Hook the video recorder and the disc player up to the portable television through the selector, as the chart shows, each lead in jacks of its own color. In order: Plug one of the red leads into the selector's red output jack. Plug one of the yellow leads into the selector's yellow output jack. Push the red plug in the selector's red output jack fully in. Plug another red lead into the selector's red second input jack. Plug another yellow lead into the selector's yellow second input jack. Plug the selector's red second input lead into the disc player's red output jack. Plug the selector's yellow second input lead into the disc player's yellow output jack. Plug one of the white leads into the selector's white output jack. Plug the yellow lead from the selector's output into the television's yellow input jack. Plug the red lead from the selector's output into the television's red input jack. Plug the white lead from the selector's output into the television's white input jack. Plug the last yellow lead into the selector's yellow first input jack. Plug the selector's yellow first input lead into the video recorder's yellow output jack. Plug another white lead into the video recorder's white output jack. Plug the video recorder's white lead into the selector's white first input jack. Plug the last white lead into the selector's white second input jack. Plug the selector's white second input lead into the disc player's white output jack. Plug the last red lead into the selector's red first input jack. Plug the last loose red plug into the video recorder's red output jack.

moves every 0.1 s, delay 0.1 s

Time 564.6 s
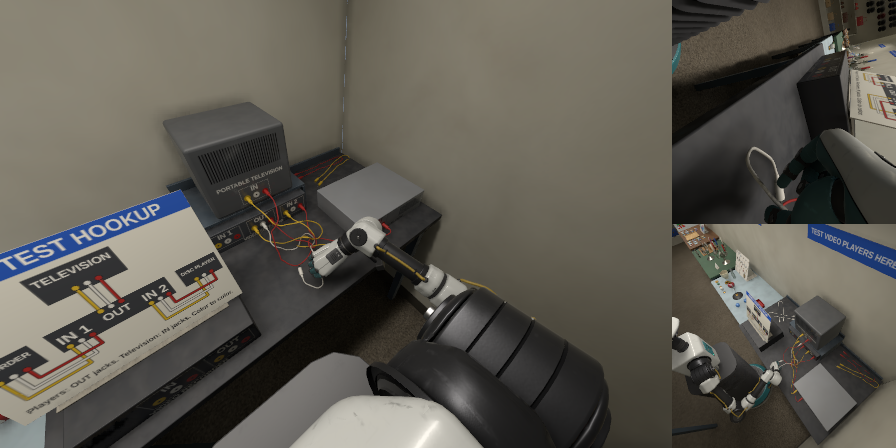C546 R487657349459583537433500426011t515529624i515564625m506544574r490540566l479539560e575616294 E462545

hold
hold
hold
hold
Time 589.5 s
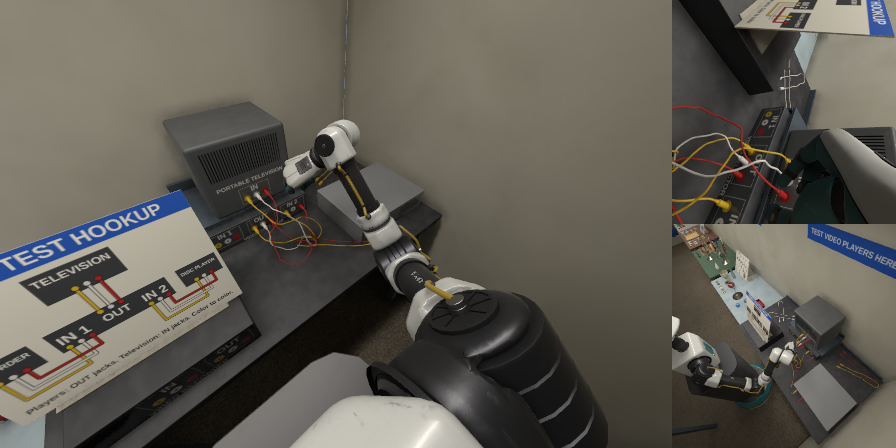C546 R475605385483585549411508455009t515531624i515564625m506544574r490540566l479539559e539607322 E462545

R537487482496514490500
R536487480496514489500
R534487479497514489500
R529489481498513490500
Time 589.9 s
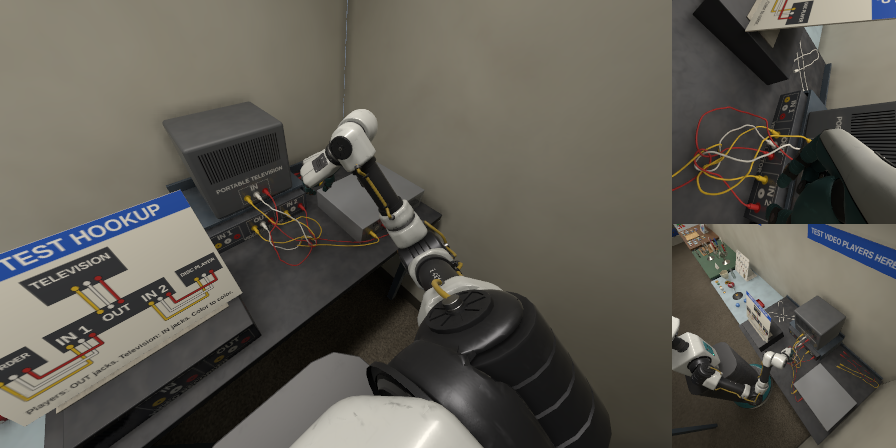C546 R491601378505589545406519473009t515531624i515564625m506544574r490540566l479539559e552603323 E462545

R524491484499511491500
R518493487499509493500
R512495490499506495500
R506496494
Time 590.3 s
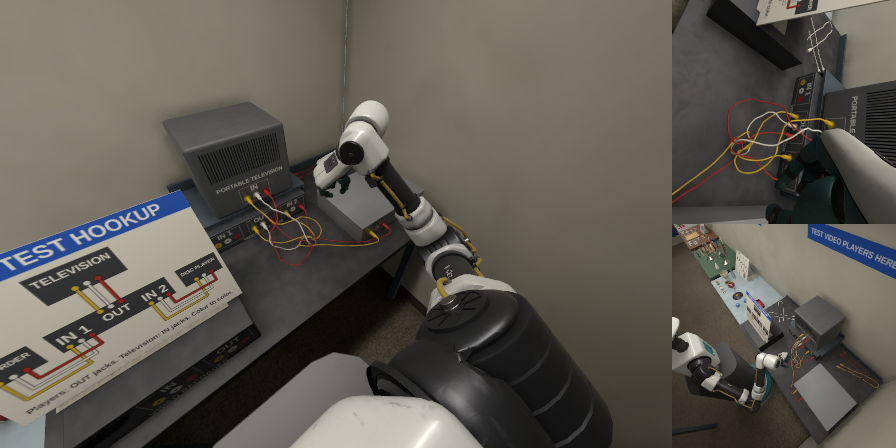C546 R502598372522588542405530487009t515531624i515564625m506544574r490540566l479539559e561599323 E462545

R501498497500501499500
hold
hold
R499498499
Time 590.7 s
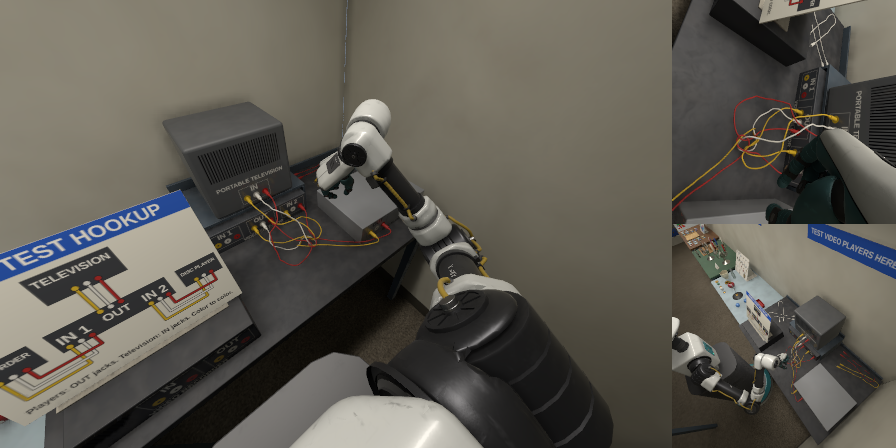C546 R504598371525588541406532490009t515531624i515564625m506544574r490540566l479539559e562598323 E462545

R500500498
R501507498e510502500
R500516499e510511501
R499525499499500500500e509519502
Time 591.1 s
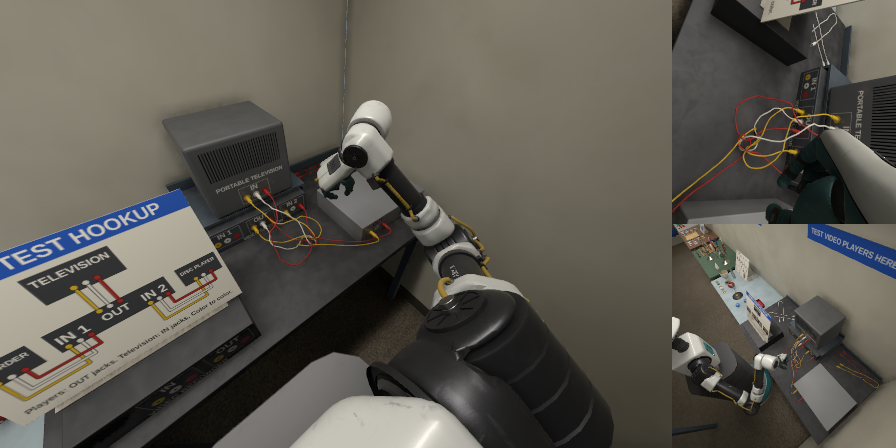C546 R504598370525588541406532490009t515531624i515564625m506544574r490540566l479539559e564597322 E462545

R499528500e511519501
R499526500e512517501
R499524499e513515501
R499520498e513511502
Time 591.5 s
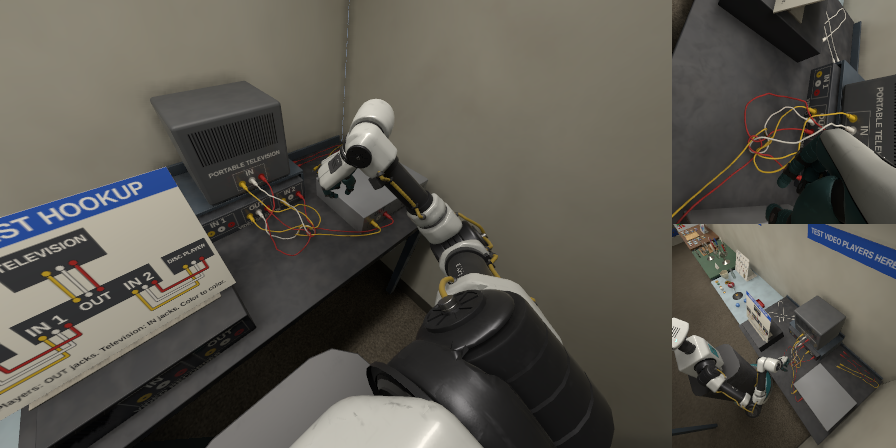C548 R506599368526588540406532490009t515531624i515564625m506544574r490540566l479539559e569594320 E462545

R499516498e514507503
R499508499e513502505
R499502499
hold
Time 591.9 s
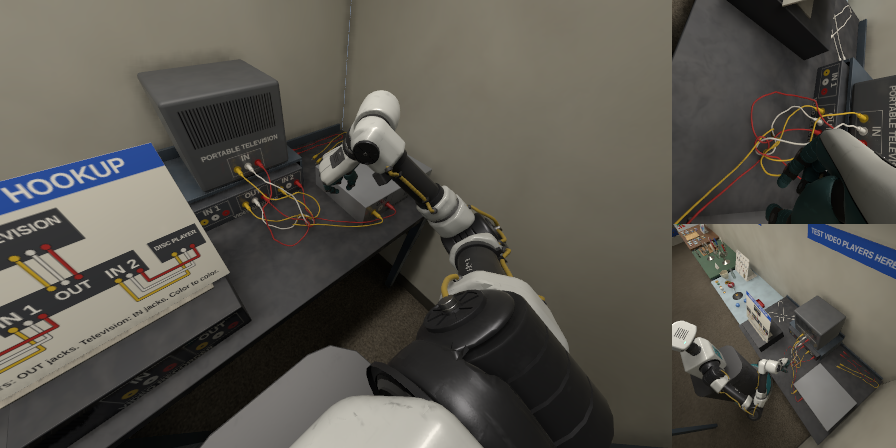C549 R508596365525588540406532490009t515531624i515564625m506544574r490540566l479539559e575590319 E462545

hold
R499499498
hold
hold
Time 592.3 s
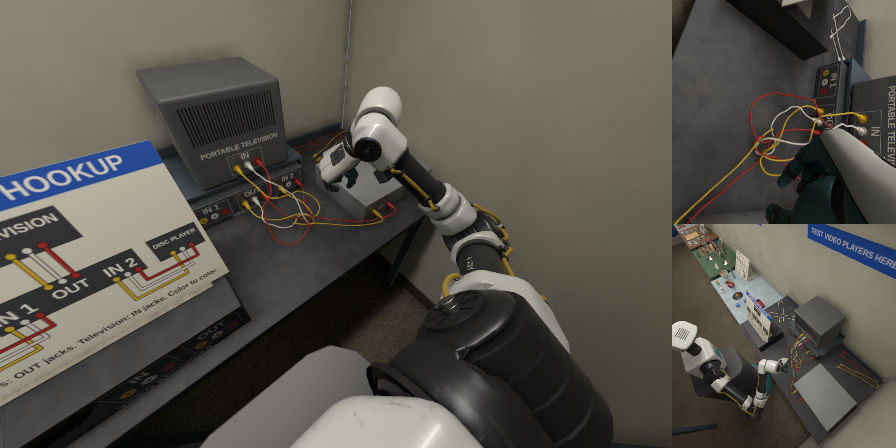C549 R508596365525588540406532490009t515531624i515564625m506544574r490540566l479539559e575589319 E462545

B500498502
B500493506
B499487510
B499481515
B499476519
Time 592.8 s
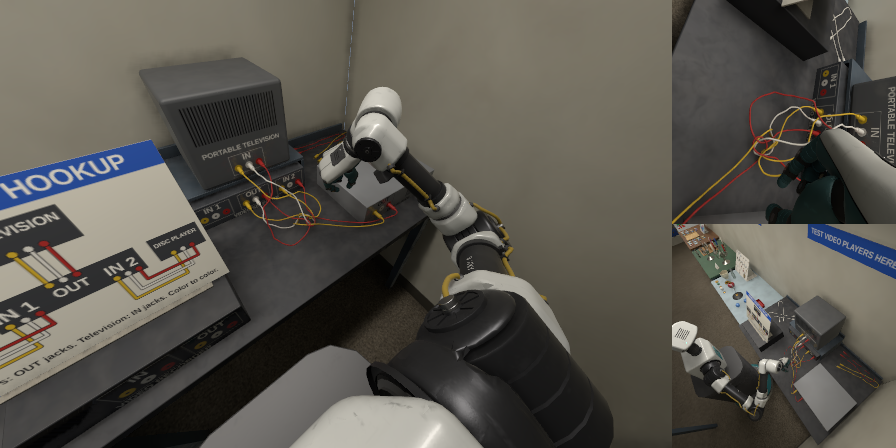C549 R509596365526588540406532490009t515531624i515564625m506544574r490540566l479539559e576589320 E462545

B499471524
B498466528
B498462532
B498458535
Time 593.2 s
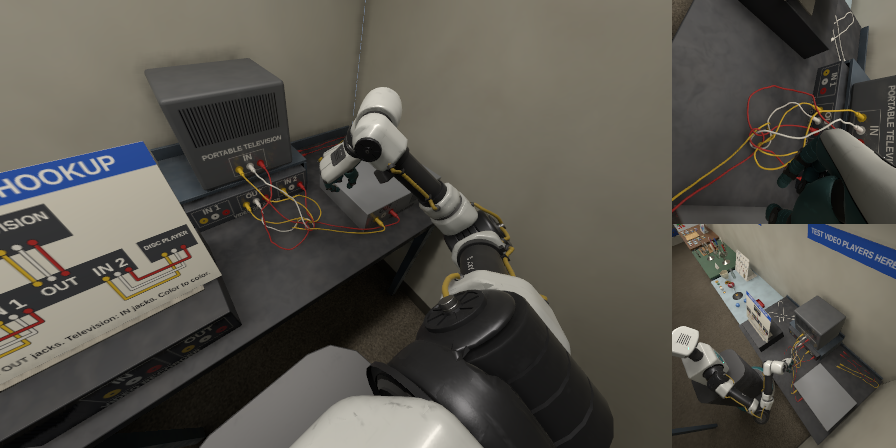C549 R509596365525588540406532490009t515531624i515564625m506544574r490540566l479539559e576589320 E462545

B498454538
B498451540
B499449542
B499447543
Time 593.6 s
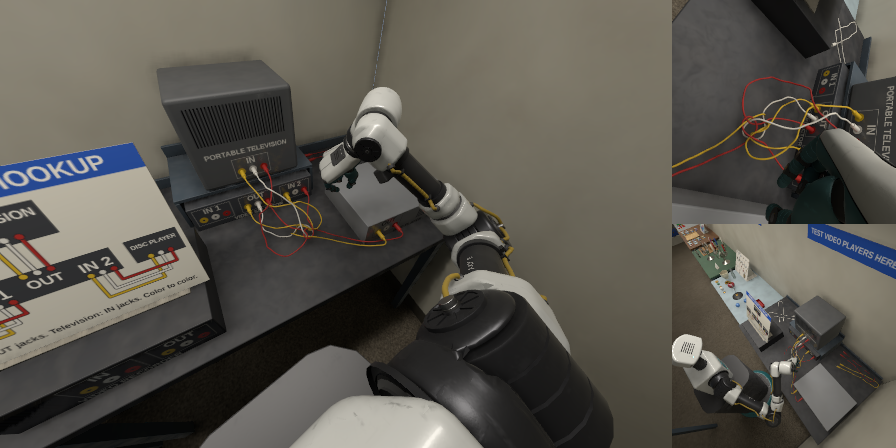C549 R509596365525588540406532490009t515531624i515564625m506544574r490540566l479539559e576589320 E462545

B499446545
B498444546
B498445545
B498445545
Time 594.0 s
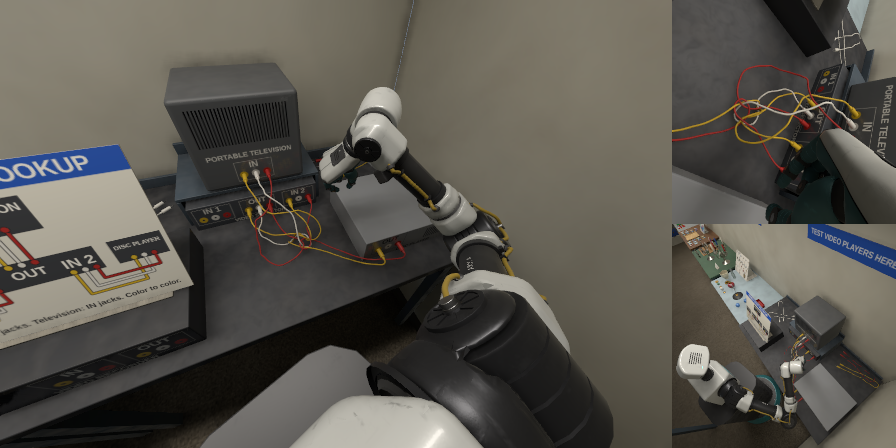C549 R509596365525588540406532490009t515531624i515564625m506544574r490540566l479539559e575589319 E462545

B499447544
B499448543
B498450541
B498452539
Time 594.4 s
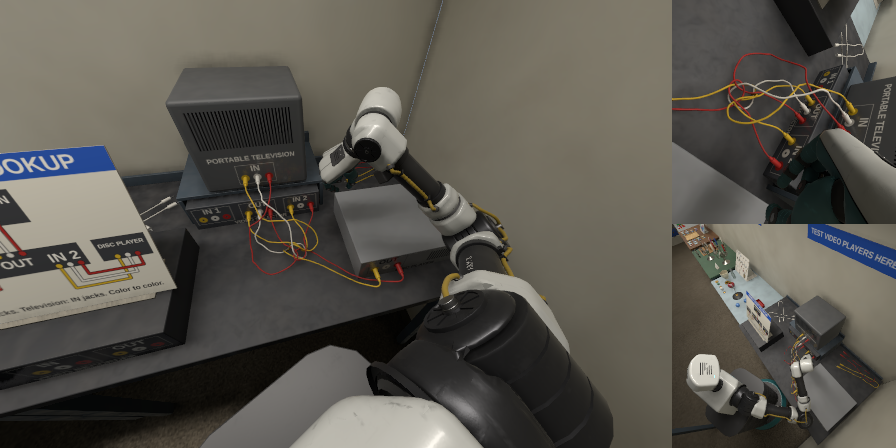C549 R508596365525588540406532490009t515531624i515564625m506544574r490540566l479539559e575590319 E462545

B498456536
B499461532
B499465529
B499469526
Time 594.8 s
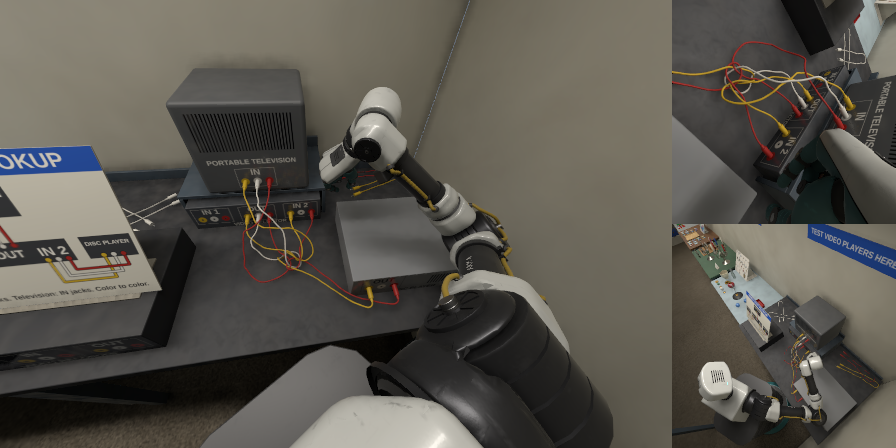C549 R508596365525588540406532490009t515531624i515564625m506544574r490540566l479539559e574590319 E462545

B498474522
B498479517
B499485512
B500491507
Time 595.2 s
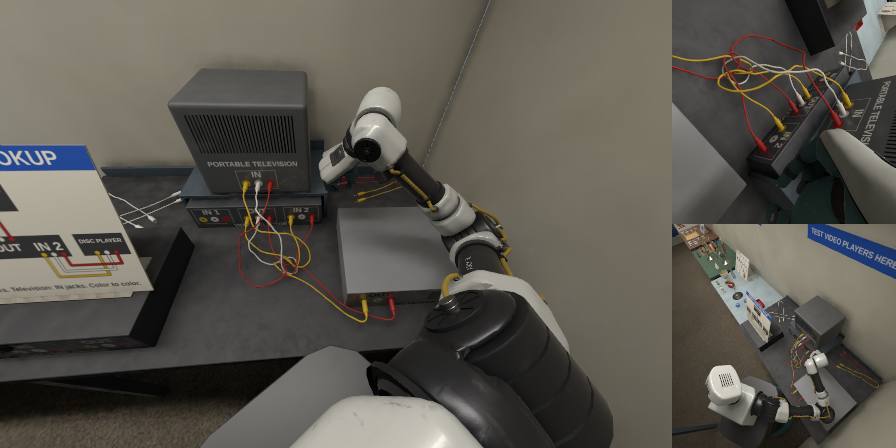C549 R508596365525588540406532490009t515531624i515564625m506544574r490540566l479539559e574590319 E462545

hold
hold
hold
hold
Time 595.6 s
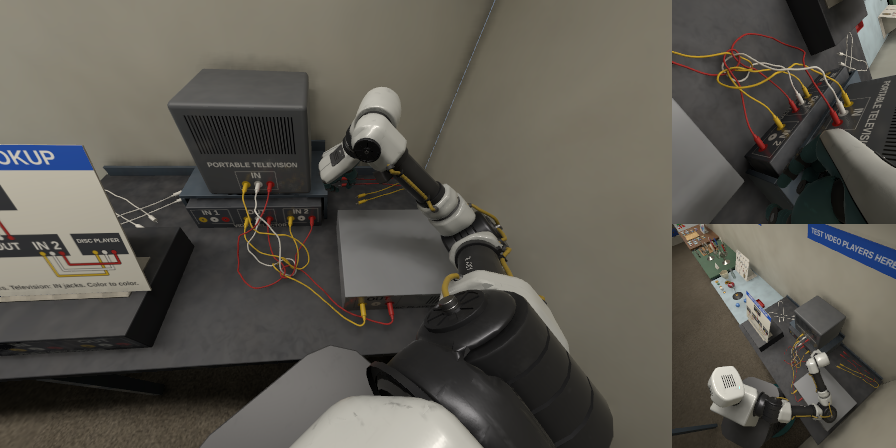C549 R508596365525588540406532490009t515531624i515564625m506544574r490540566l479539559e575590319 E462545

hold
R504499507501504500500
R507499515501508500500
R511500523501512500500
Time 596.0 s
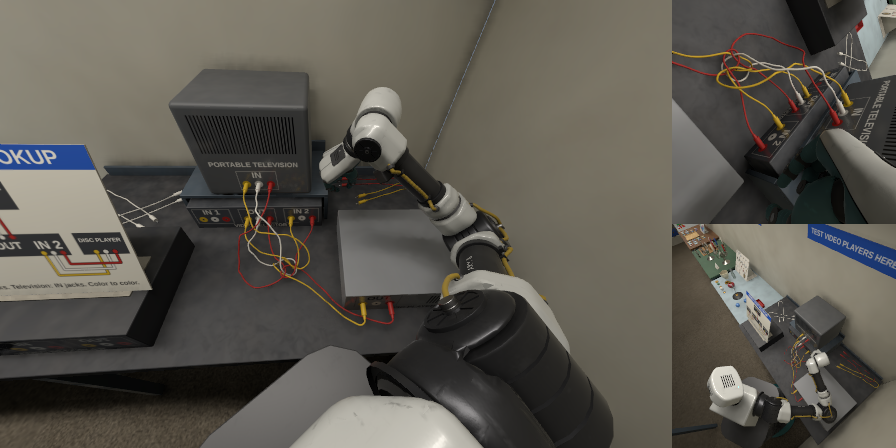C549 R509596366526588540406532491009t515531624i515564625m506544574r490540566l479539559e575589319 E462545

R515501528501515500500
R520503530502517499500
R522504530502519499500
R524505529502519498500
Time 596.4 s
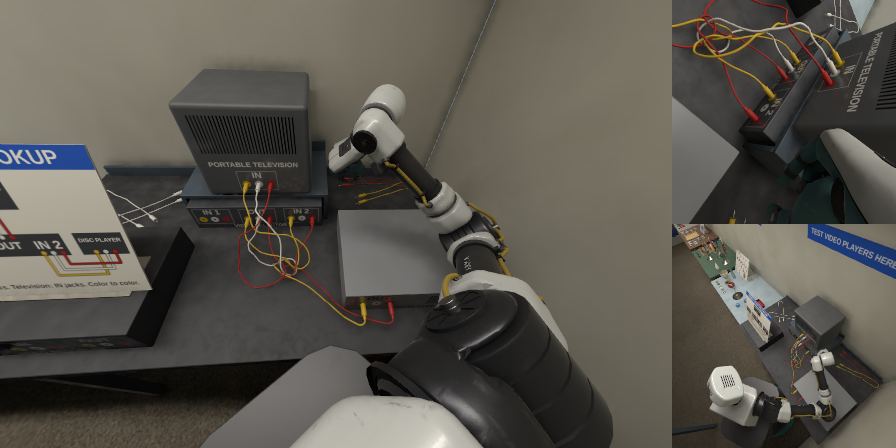C549 R515597376533587535406532510009t515531624i515564625m506544574r490540566l479539559e574591320 E462545

R524506527501519497500
R526508526501519497500
R526510525501520498500
R529511525502520498500
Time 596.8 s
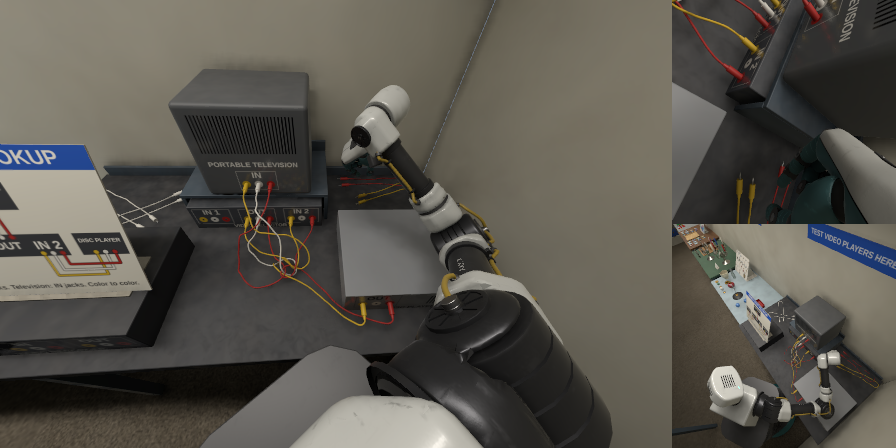C549 R526600388544586525413534534009t515531624i515564625m506544574r490540566l479539559e570593320 E462545

R530511526502519499500
R532512527503519500500
R534513527503519500500
R535514528504518501500
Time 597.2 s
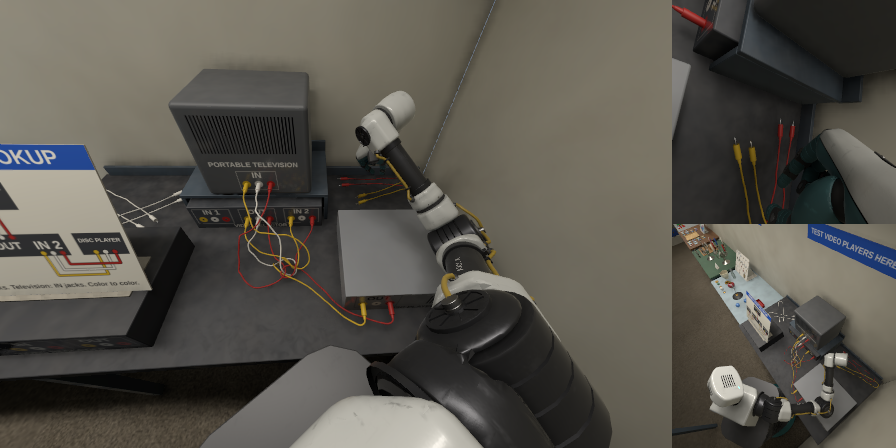C549 R538606398550585514425534557009t515531624i515564625m506544574r490540566l479539559e569594320 E462545

R535514529505516501500
R537514528506515501500
R538514525506515501500
R539513523507515500500
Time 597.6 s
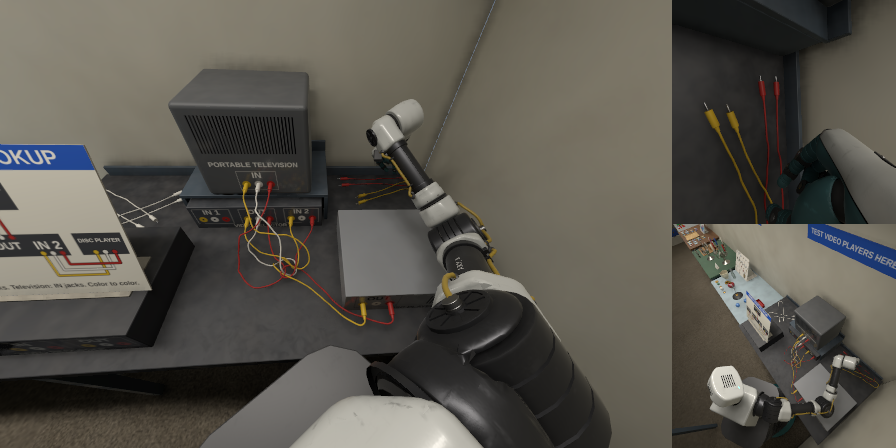C549 R552612410551586506441530575009t515531624i515564625m506544574r490540566l479539559e569593321 E462545

R540514521507514500500
R536512516506512499500
R532509512505510499500
R524505507504507499500
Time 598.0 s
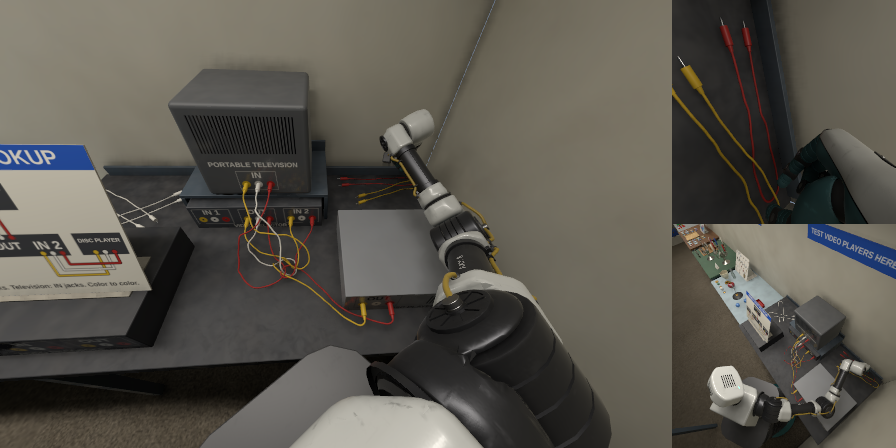C549 R568619418552586502456524587009t515531624i515564625m506544574r490540566l479539559e569592321 E462545

R518503504503505499500
R510501501
hold
hold
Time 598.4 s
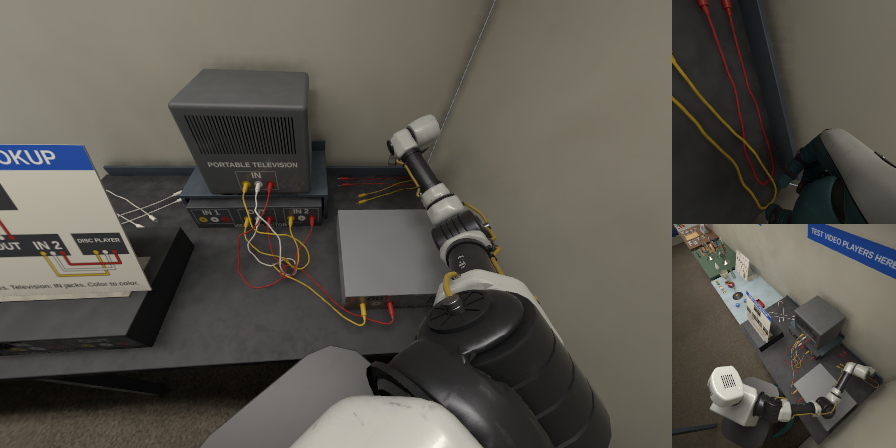C549 R576621421553585501464521591009t515531624i515564625m506544574r490540566l479539559e570591321 E462545

hold
R502502499502501500500t500502500i500497499
R506506501503501500500t500506499i501493498m500500499r500500498l500500499
R511510504504502500500t500501500i500498500m500499500r500500501l501500500
R514512507506503500500t501505499i501495499m500500499r500500499l500500499
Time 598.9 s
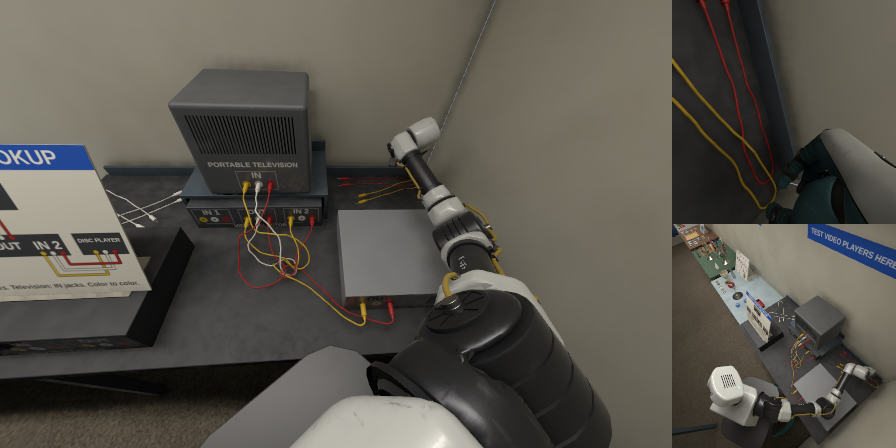C549 R577623421553585503464519591005t515533624i516561624m506544574r490540565l478539559e571592320 E462545

R515515508507503500500t500496501i500503501m500500501r500500501l500500501
R516516508507503500500
R517516508507503500500i499504501
R517516508508503500500
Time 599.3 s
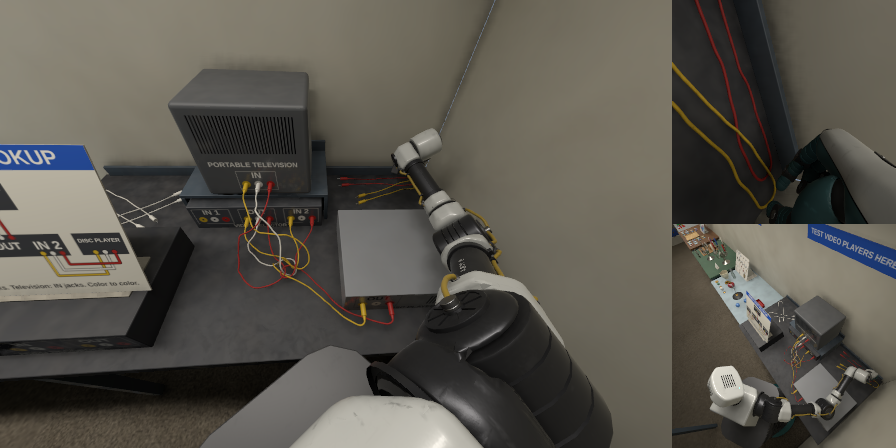C549 R583629425553585507468512594006t515532624i516561625m507544574r490540566l479539559e571593319 E462545

R515515506507503500500
R512513504506503500500
R508508502504502500500
R506504501503501500500
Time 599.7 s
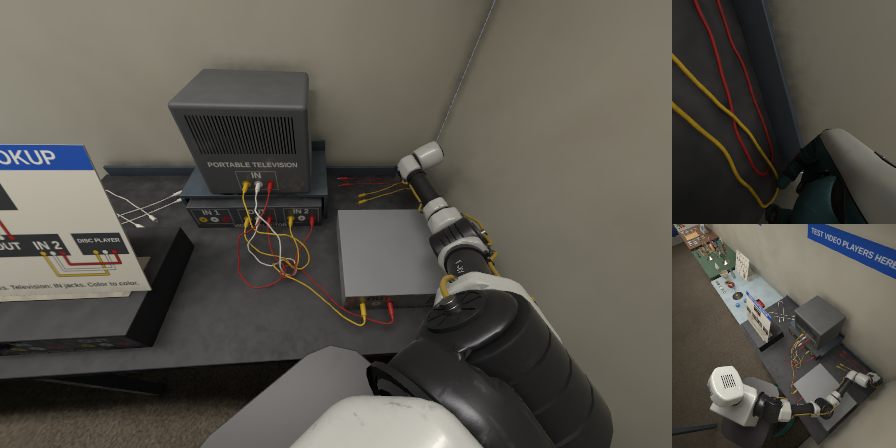C549 R589636429553584512472503596008t515530624i515562625m507544574r490540566l479539560e569595319 E462545

R504501500
hold
R500498498501500500500
hold
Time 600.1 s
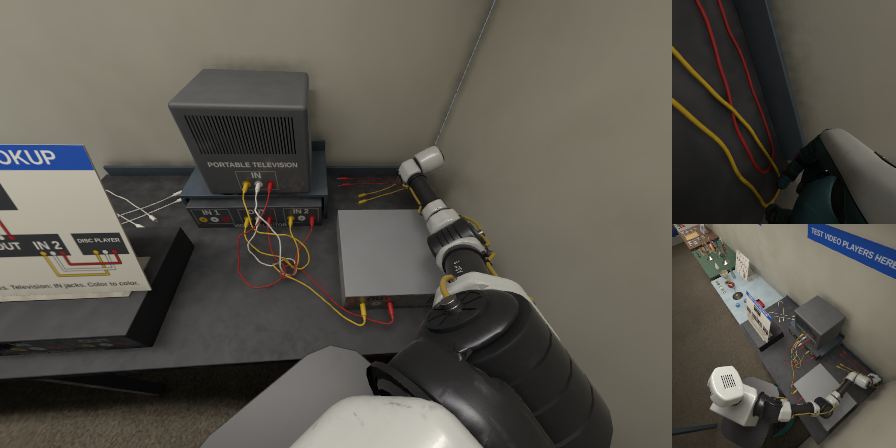C549 R591638430553584514473501596008t515530624i515562625m507544574r490540566l479539560e569595319 E462545

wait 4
R500497498
hold
hold
R501502498
R502508497
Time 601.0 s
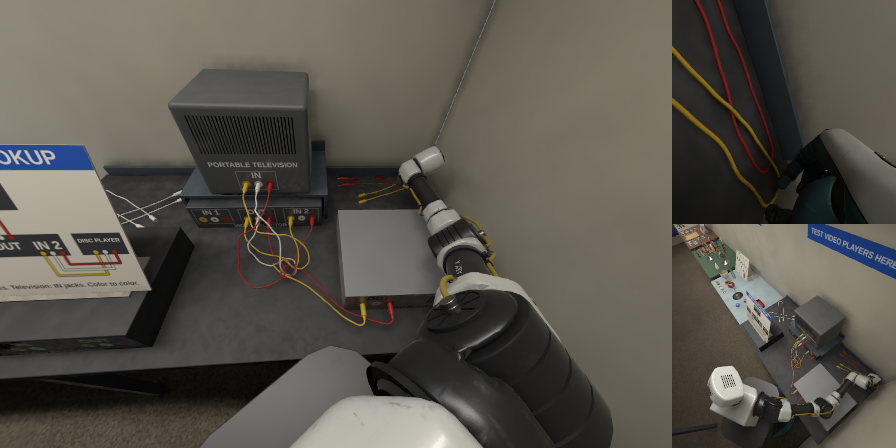C549 R591637430553583515473500596008t515530624i515562625m507544574r490540566l479539560e569595319 E462545

R502512497
R502511497
R501506497
hold
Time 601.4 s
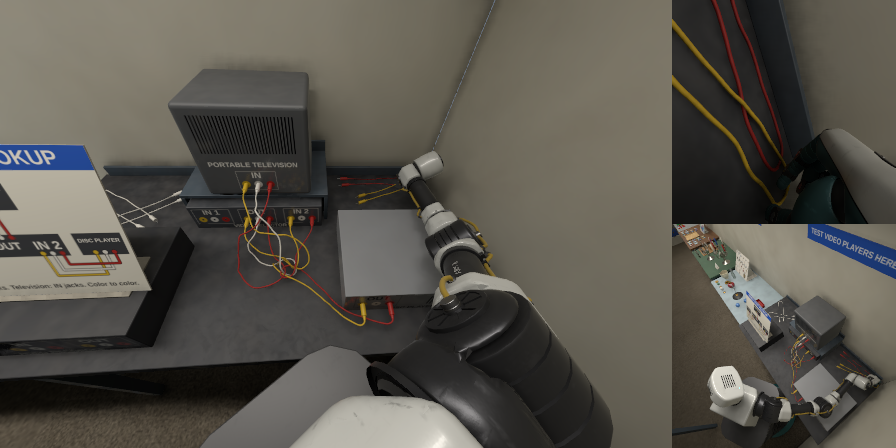C549 R592642430553584515473500596008t515530624i515562625m507544574r490540566l479539560e567597319 E462545

hold
hold
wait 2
Rt500505500i500496500
hold
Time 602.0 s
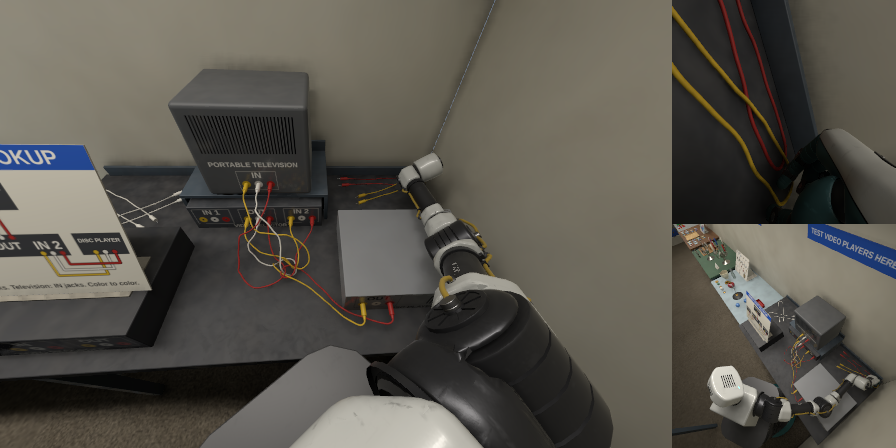C549 R592643429553583515473500596008t515531624i515563625m507544574r490540566l479539560e568597319 E462545

Rt501506500i501495500
R500499498t501505500i501494500
Rt500504500i501494500
Rt500504500i501493500
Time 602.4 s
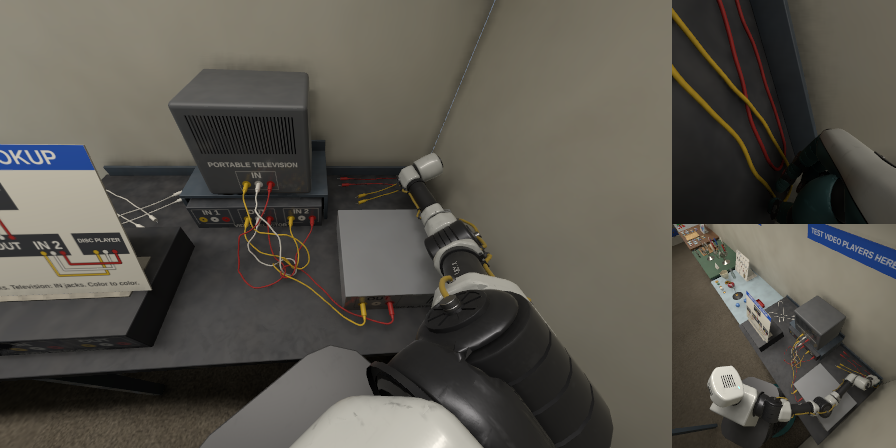C549 R592642430553583515473500596000t515538624i516558626m507544574r490540566l479539560e568597319 E462545

Rt500505500i501493499
Rt500503499i501494498
Rt500509497i502487496m500500498r500500498l500500498
Rt501515494i503482493m500500497r500500497l501500497
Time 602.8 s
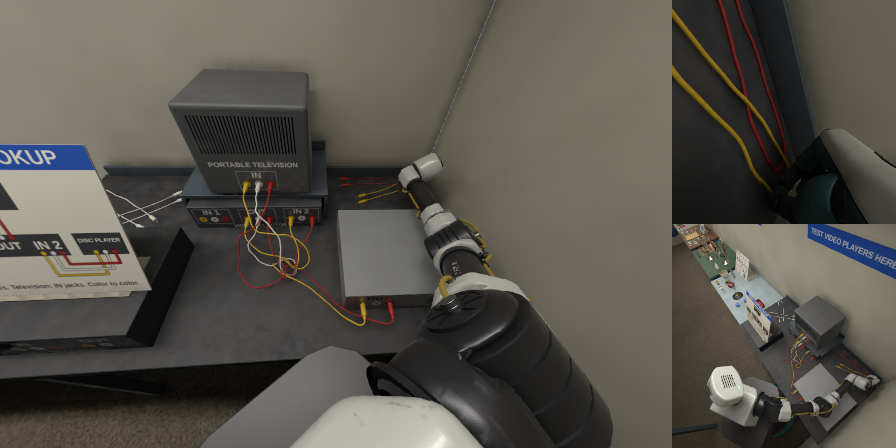C549 R592642430553583515473500596000t515541624i516553626m507544574r490540566l479539560e567597319 E462545

Rt502517493i504481492m500500497r500500497
Rt502515494m500500497r500500497l501501497
Rm500500497r500500497
Rm500500497r500500497l500500498
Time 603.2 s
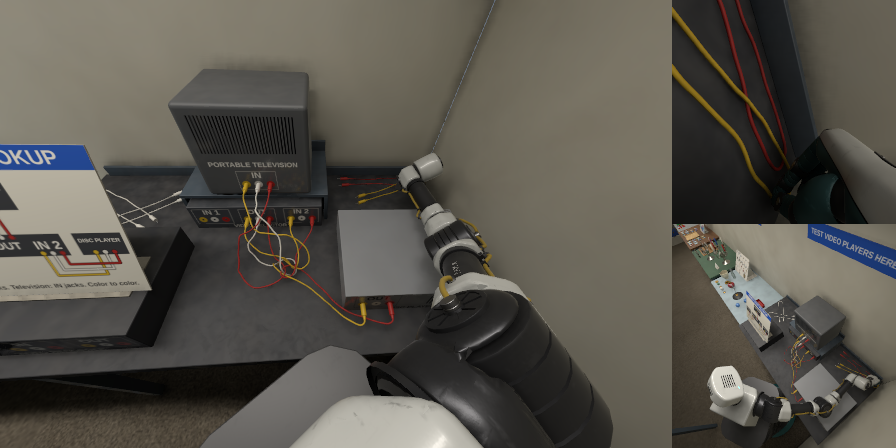C549 R592643430553583515473500596000t514544623i517550625m507544570r490540562l479540556e567597319 E462545

R499496497m500500497r500500497l500500498
R498493497499500501500m500500497l500500498
R498488497499500502500m500500497r500501497l500501498
R497483497500499503500t503513495i503485494m500500497l500501498
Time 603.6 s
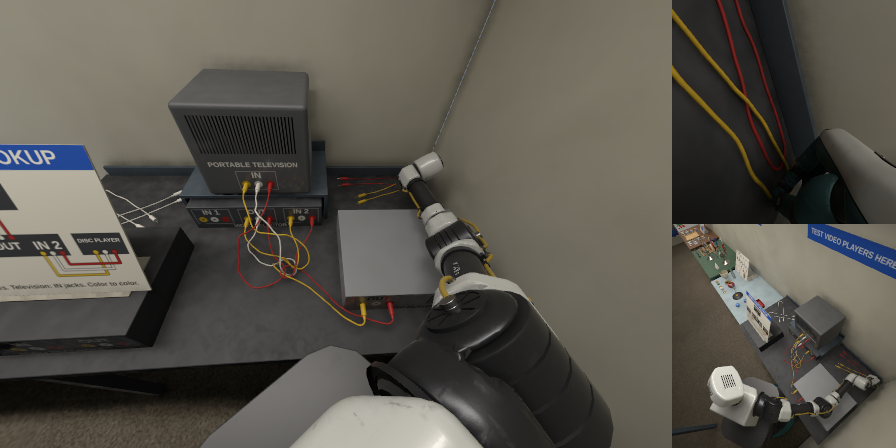C549 R592642429552584514473501596000t514544623i517550625m507544566r490540559l479540553e568597319 E462545

R496482496500499504500t503514494i503484493
R496484495499499504500m500501498r500501499l500501499
R497487495
R497491496r500502499
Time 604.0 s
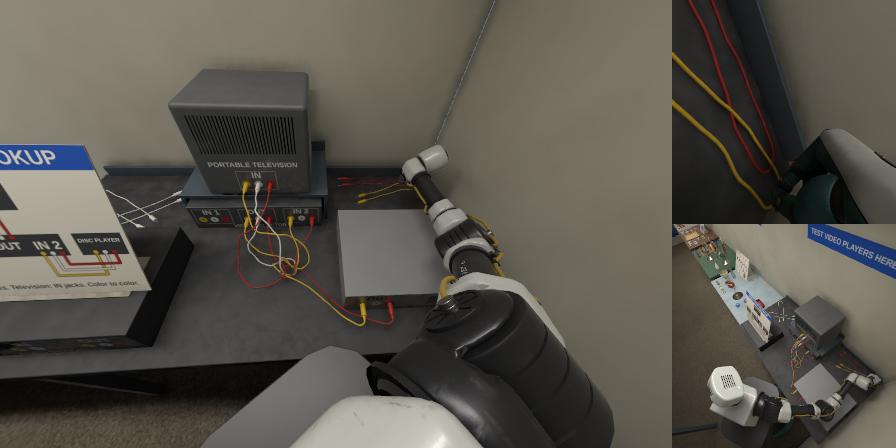C549 R590636428548586514472500596000t514544623i517549625m507545563r490541557l478541551e572594318 E462545

R498494497500500501500
Rr499501499
hold
hold
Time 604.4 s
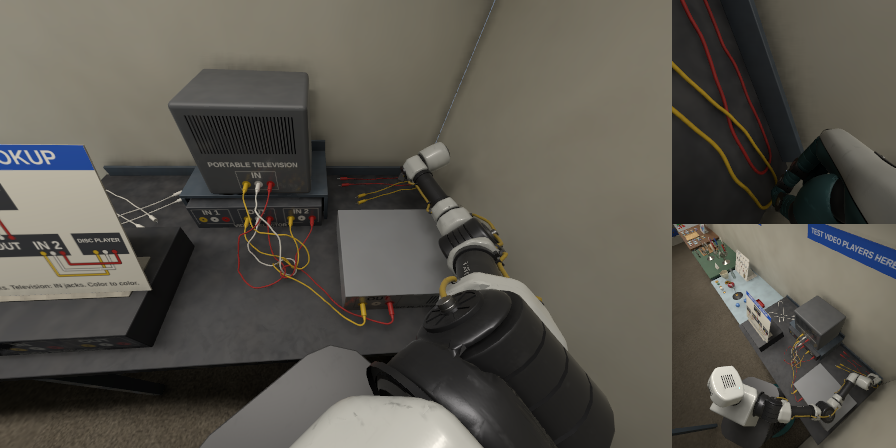C549 R590635428547587514472500596000t514544623i517549625m507545563r490543556l478542551e574593317 E462545

R485504494500504498500t503511495i502487494m500500501r500500501
R473509490501507497500t502499499i500500499m500499505r500499504l501498502
R474508491501506497500t501485501i497517501m500499509r500498508l500499504
Rt501480502i497521501m500501507r500499505l500498505
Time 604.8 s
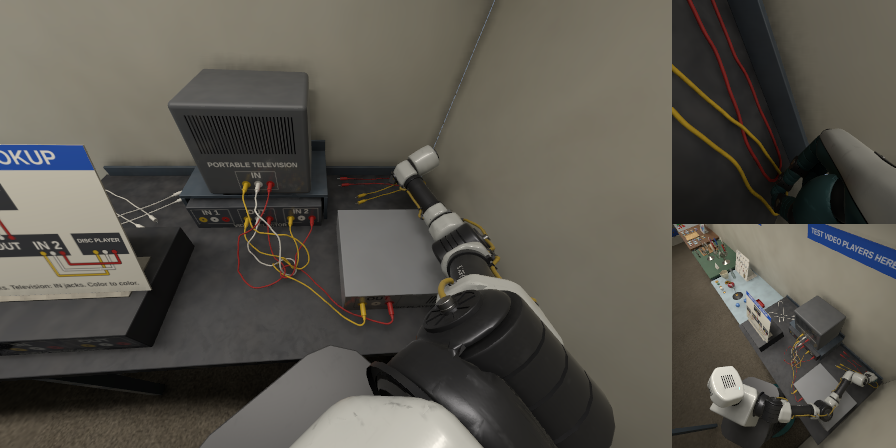C549 R583637426550586512477500597000t515542623i518551625m507544566r490542558l479540552e571597317 E462545

Ri498516500m500500506
Rm500500502r500500502l500500502
Rm500499501l501500502
Rm500499501r500500502
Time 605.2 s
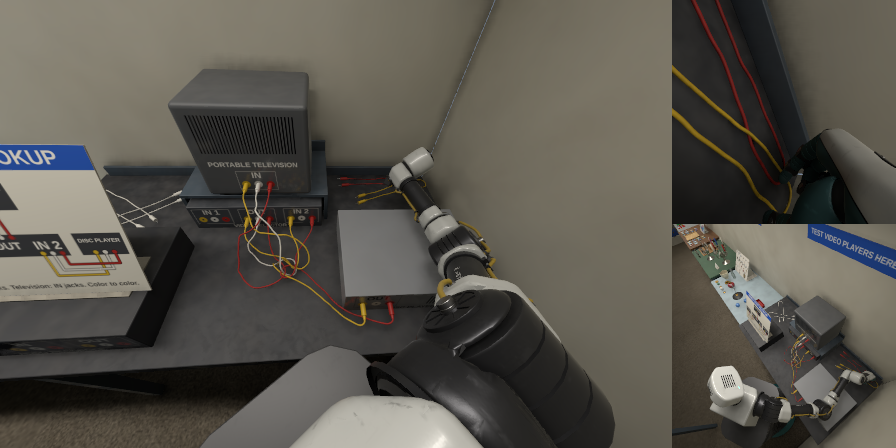C549 R582638426551585511478500598018t515524625i515569625m507544573r490541563l478539557e570598316 E462545

R499499498t500507499i500496500r500499502l501500503
R499503498l500500502
R499509498t500505500i500496500
R499511498t499500500i500499500
R498510498t500504499i500495499m500500499r500500499l500500499
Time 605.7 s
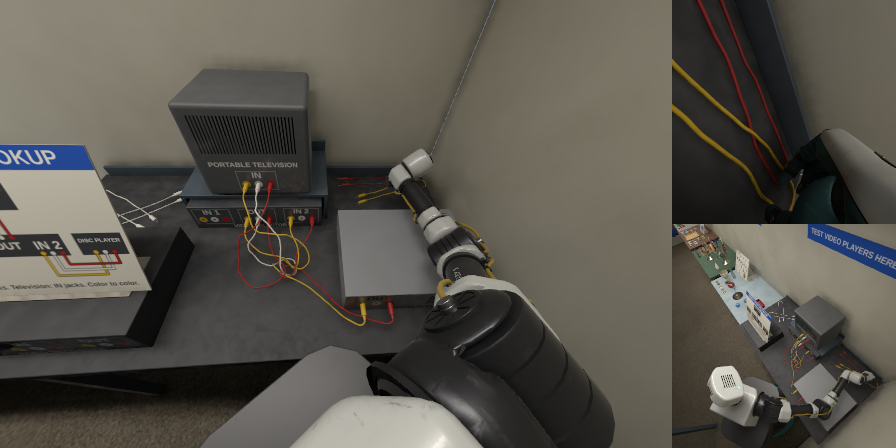C549 R582640426551585511478501598010t515530624i515566625m507543574r490540566l479539560e568600316 E462545

R499505498t500501500i500498500m499500500r500500501l501500500
Rt500505499i500495499r500501500l500500499
Rt501511497i501490497m500500497r500501498l500500498
Rt502515495i502485495r500500497
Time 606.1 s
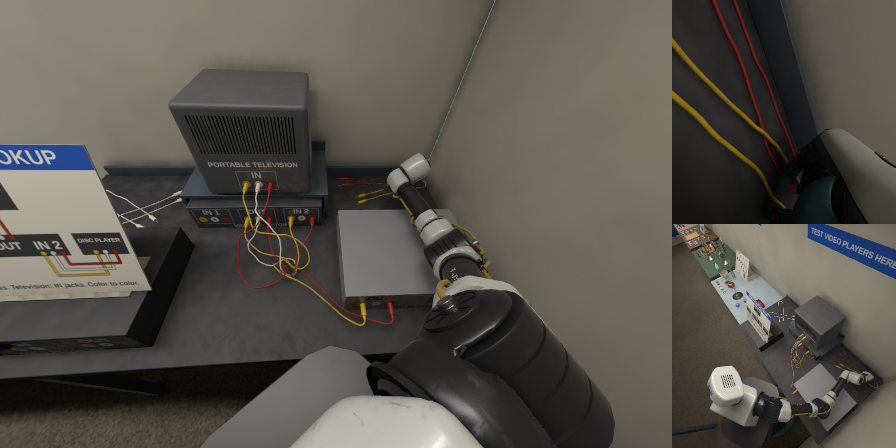C549 R582643426551585511478500598007t515532624i515563625m506543574r490540566l479539559e568600316 E462545

Rt502510497i502490497m500500497r500500497l501501497
Rt500501500i500500501m500500497r500500497
Rt499494502i499507502m500500497r500500497l501501498
R500499499t499498501i499503501m500500497r500500497l500500498
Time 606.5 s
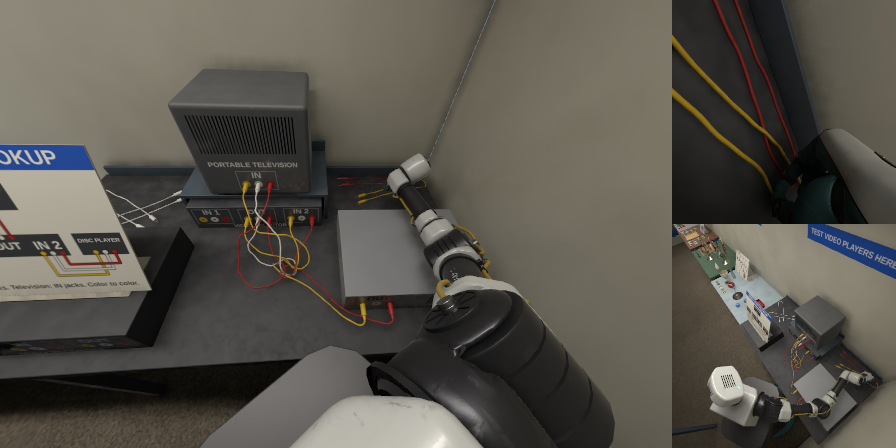C549 R582643425551585511478500598000t516541621i517553622m506543570r490541562l479540556e568600316 E462545

R500500499t500505499i500496499m500500497r500501497l500500498
R500498498t501511497i501491497l500500498
R500498498m500501498r500501498l500501498
Ri501492497m500501498r500501498
